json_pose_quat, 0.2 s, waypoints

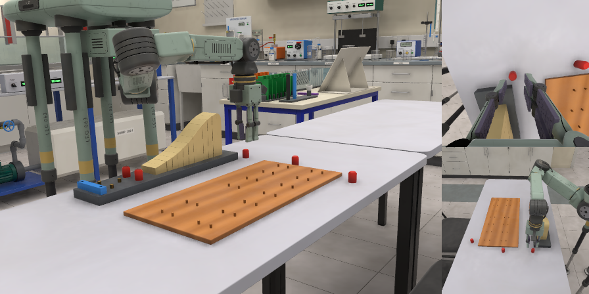R 534 135 824, 1 0 -100, 99 -15 1, 34. Base. Camera 1323 -925 1081, -63 75 -22, 77 64 -4
{"arm": {"position": [0.534, 0.135, 0.824], "rotation": [0.003, 0.759, 0.651, 0.002], "gripper": 0.034}, "base": [0.000, 0.000, 0.000]}

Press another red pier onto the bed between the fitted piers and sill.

{"arm": {"position": [0.527, 0.139, 0.809], "rotation": [-0.001, 0.755, 0.656, 0.001]}}
